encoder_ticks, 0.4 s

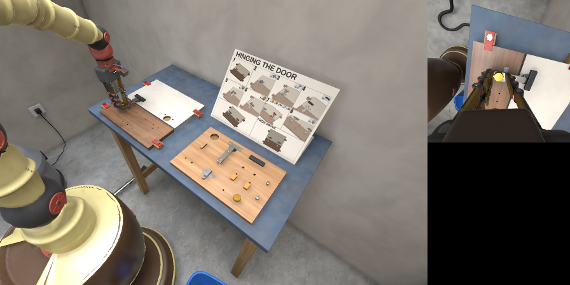R joints -35 3 27 96 0 54 -71, 460 297 44, 0 0 -100, 96 27 0, 33. Torso joints 58. Base. Camera 127 -486 642, 52 40 -76, 63 -78 2
1653,2082,2354,3137,2046,2666,1240,33,58,0,0,2048

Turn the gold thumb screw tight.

1654,2079,2354,3140,2049,2663,625,33,58,0,0,2048
